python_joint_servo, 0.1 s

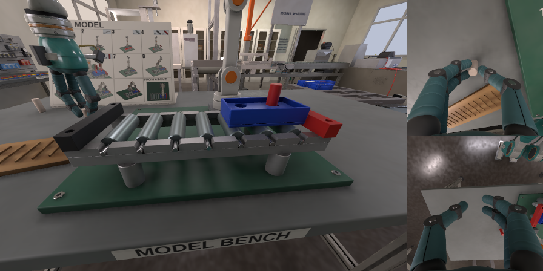R joints 94 129 -57 132 120 -89 -69, 300 -398 191, 0 0 -100, -16 99 0, 26, tips 0 -22 146, 12 21 147, -12 21 146. L joints 104 83 -86 108 -88 76 -61, 491 312 26, 2 6 -100, -34 -94 -6, 11, tips 0 14 146, 12 -14 147, -12 -16 147. Torso joints 400. Base. Head 3 30. Camera 188 5 139, 87 5 -50, 6 -100 0
right.servo_j([1.649, 2.255, -0.986, 2.305, 2.087, -1.551, -1.199])
right.gripper.move(0.026)
right.move_thumb(0.000, -0.022, 0.146)
right.move_index(0.012, 0.021, 0.147)
right.move_middle(-0.012, 0.021, 0.146)
left.servo_j([1.807, 1.448, -1.497, 1.894, -1.537, 1.333, -1.071])
left.gripper.move(0.011)
left.move_thumb(0.000, 0.014, 0.146)
left.move_index(0.012, -0.014, 0.147)
left.move_middle(-0.012, -0.016, 0.147)
torso.move(0.400)
base.move(0.000, 0.000, 0.000)
head.move(0.060, 0.522)

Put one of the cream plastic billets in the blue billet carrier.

right.gripper.move(0.025)
right.move_index(0.012, 0.020, 0.147)
right.move_middle(-0.012, 0.020, 0.147)
left.servo_j([1.805, 1.447, -1.497, 1.893, -1.539, 1.331, -1.071])
left.gripper.move(0.000)
left.move_thumb(0.000, 0.009, 0.145)
left.move_index(0.012, -0.010, 0.147)
left.move_middle(-0.012, -0.012, 0.147)
head.move(0.059, 0.520)
